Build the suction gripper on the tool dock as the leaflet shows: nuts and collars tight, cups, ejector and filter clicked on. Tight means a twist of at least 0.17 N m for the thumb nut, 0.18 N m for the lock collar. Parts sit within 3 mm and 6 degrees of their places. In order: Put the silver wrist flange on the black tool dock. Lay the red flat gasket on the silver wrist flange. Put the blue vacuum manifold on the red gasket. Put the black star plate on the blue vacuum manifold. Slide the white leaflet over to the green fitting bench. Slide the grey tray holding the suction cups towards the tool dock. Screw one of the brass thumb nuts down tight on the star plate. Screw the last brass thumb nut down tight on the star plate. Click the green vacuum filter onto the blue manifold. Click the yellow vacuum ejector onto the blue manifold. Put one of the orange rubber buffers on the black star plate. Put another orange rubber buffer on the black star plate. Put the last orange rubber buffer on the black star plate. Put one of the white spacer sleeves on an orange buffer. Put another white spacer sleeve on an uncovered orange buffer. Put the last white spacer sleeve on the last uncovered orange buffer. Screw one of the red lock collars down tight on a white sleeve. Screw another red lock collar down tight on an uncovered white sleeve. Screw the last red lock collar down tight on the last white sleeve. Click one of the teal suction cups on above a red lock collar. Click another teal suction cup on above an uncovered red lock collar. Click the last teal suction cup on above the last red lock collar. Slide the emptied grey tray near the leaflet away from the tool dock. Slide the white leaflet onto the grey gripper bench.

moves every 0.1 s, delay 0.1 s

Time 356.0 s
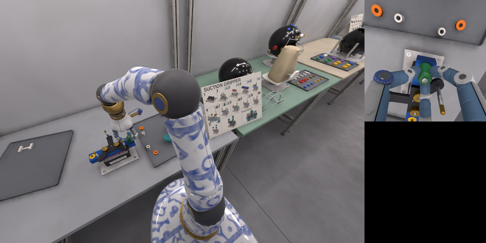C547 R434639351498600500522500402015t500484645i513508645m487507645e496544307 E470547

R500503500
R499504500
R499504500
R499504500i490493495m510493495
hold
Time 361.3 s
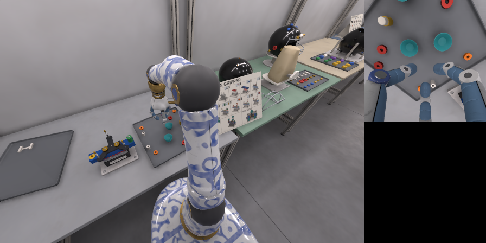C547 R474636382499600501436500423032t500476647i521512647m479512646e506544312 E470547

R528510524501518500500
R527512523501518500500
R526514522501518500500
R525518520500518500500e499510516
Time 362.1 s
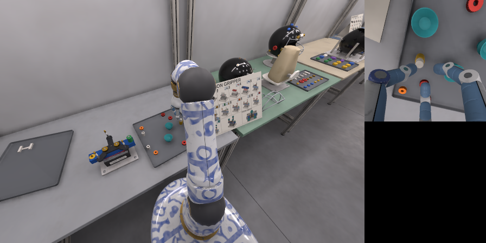C547 R496649399500600501406500465032t500476647i521512647m479512646e508552326 E470547

hold
R500500500
hold
hold
R501502502
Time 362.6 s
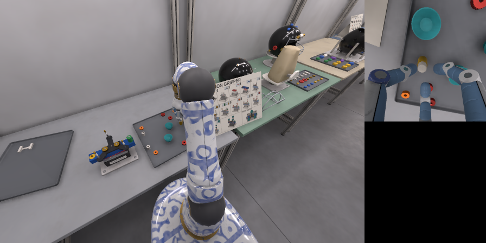C547 R497651400500600501405500468032t500476647i521512647m479512646e508553327 E470547

R502505504
R503509504
R502511502
R501512501
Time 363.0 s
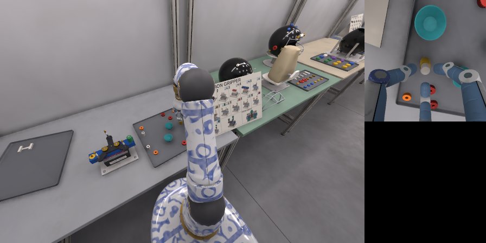C547 R498654401500600501405500468032t500476647i521512647m479512646e508554328 E470547

R500512500
R500512500
R499511499
R499509500
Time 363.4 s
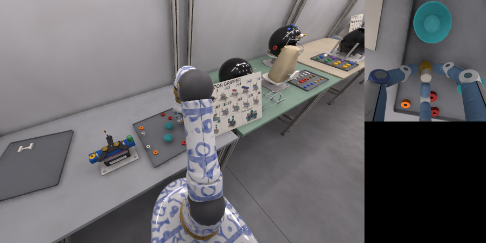C547 R498660401500600501405500468032t500476647i521512647m479512646e508556331 E470547

R500506500
hold
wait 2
Rt500506500i496498500m504497500
R500500500
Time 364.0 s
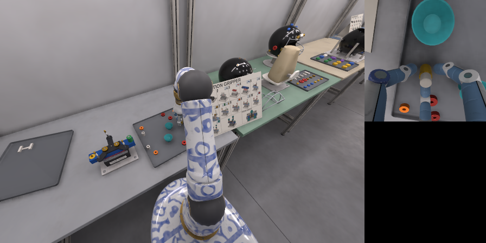C547 R498662401500600501405500468032t500476647i521512647m479512646e507556332 E470547

Rt500506500i495497500
Rt500506500i495497500m504498500
Rt500506500i495497500m504498500
Rt500501500i499500500m504498500
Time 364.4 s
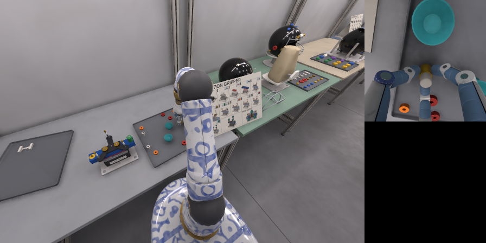C547 R498662401500600501405500468021t500483647i516509647m483510647e507556332 E470547

Rt500503498i496498498m503498499
Rt500507496i491494495m508495496
Rt500510495i489493494m509494494
Rt500509496
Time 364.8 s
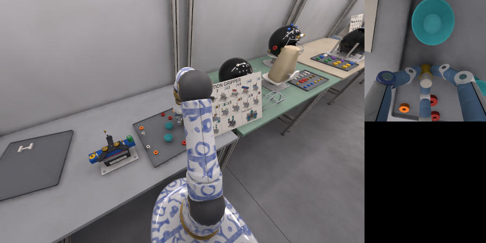C547 R498662401500600501405500468018t500484647i515509647m485509647e507556332 E470547

Rm509495495
R500494500500501500500
R500484500500502500500
R496473497500505500500
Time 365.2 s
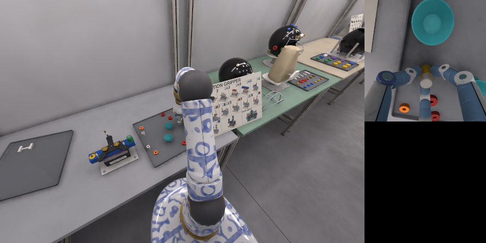C547 R498661401500600501405500468017t500485647i515509647m485508646e507556331 E470547

R491465493500509500500
R485463489500512500500
R479466485499515500500t500510496i488492494m511494495
R474470482499517500500t500511495i487491493m512493494
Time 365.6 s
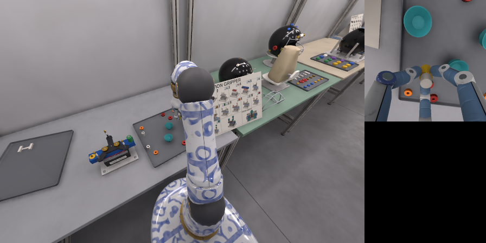C547 R493645398500600502401500483017t500485647i515509647m485508646e506550322 E470547

R471474481499518500500i486490492m513493493
R471478480499518500500
R472481479499517500500
R471483478500516500500
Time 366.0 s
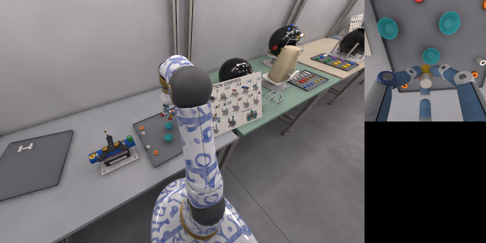C547 R480634389501600502400500510016t500485647i515509646m485508646e502546314 E470547

R468484477500516500500
R467486477499516500500
R467487477499515500500
R468488477500515501500
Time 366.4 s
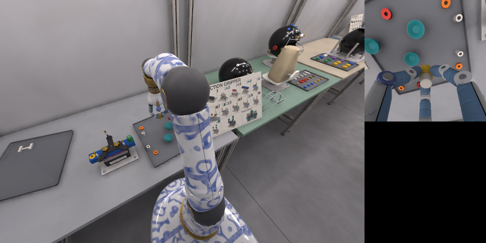C547 R468628380501600502405501531016t500485647i515509646m486508646e500544308 E470547

R467489476500515501500
R467492476499515500500
R465495476499516500500
R465497476500515500500
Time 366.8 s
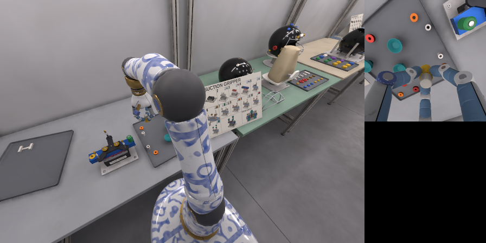C547 R454624369501600501414501552016t500485647i515509646m486508646e497543303 E470547

R466499476500515500500
R465500475500515501500
R465500476500514501500
R464500476499514501500
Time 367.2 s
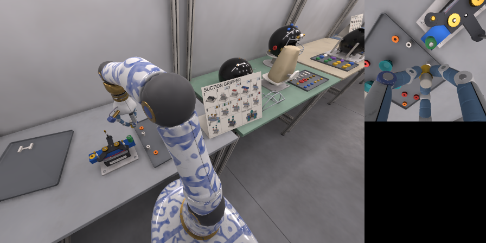C547 R439623358502600501429500570016t500485647i515509646m486508646e493543301 E470547

R464501477499514500500
R464501477500514500500
R465500476500514501500
R466499475500514501500
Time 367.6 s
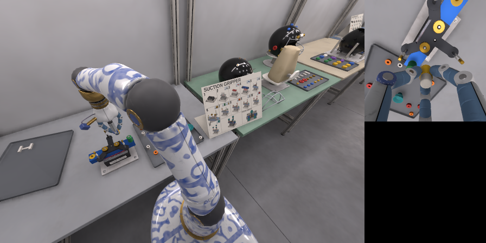C547 R423624348502600500445501584016t500485647i515509646m486508646e485545300 E470547

R466499474500513501500
R466500474500513500500
R467500474500514500500
R472508477500512501500
